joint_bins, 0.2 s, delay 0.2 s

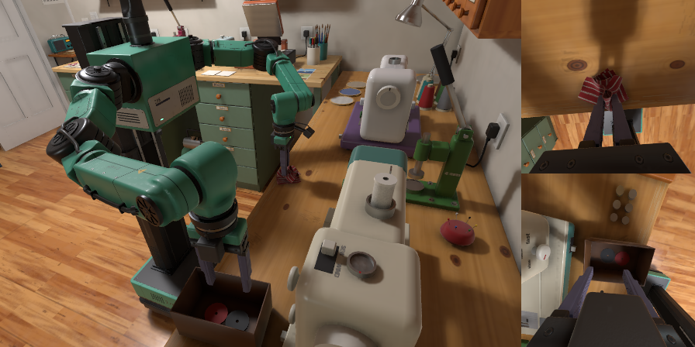R joints 71 55 -52 47 -113 99 -112, 514 -427 898, 0 0 -100, -99 -14 0, 56. L joints 85 33 -104 84 -93 73 51, 444 81 794, 1 0 -100, 0 -100 0, 12. Torso joints 711. Camera 715 -684 1330, -36 75 -56, 92 39 -7

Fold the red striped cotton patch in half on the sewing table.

128 128 128 128 128 128 128 178 128 128 128 127 128 128 127 19 128
